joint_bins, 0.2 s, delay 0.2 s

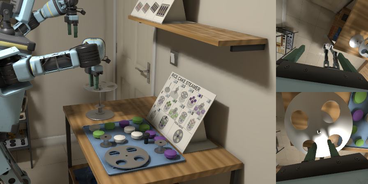R joints 120 29 -101 102 -78 84 58, 456 -112 184, 0 0 -100, 21 -98 0, 37. L joints 134 45 -88 81 -72 115 -140, 481 310 403, 0 0 -100, 0 -100 0, 110. Torso joints 486. Base. Camera -163 -1718 725, 46 83 -32, 88 -48 2

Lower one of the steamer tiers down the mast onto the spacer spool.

126 128 127 130 126 126 129 70 128 128 128 129 128 128 128 255 128 128 128 128
